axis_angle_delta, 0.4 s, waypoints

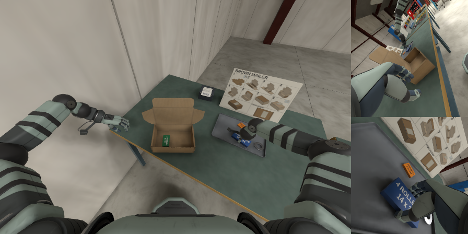R 514 -432 877, -4 -4 -100, 68 -73 0, 50, tips 12 7 105, 17 69 106, 3 69 105, -10 69 102. L 483 286 1025, 1 -21 -98, -9 97 -21, 30, tips 13 -18 104, 18 -61 105, 4 -60 105, -11 -61 102. Base. Head 0 50. Camera 132 0 1556, 64 0 -77, 0 -100 0

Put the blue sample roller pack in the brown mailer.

right position: 0.0 0.0 0.6; gripper: 3.2; thumb: 0.1 1.8 -0.2; index: 0.0 -1.2 -0.1; middle: 0.0 -0.7 -0.1; ring: 0.0 -0.3 0.0
left position: 0.0 0.0 0.0; gripper: 3.1; thumb: 0.0 0.0 0.0; index: 0.0 0.0 0.0; middle: 0.0 -0.1 0.1; ring: 0.0 0.0 0.0
base: 0.0 0.0 0.0
head: -0.1 -0.1
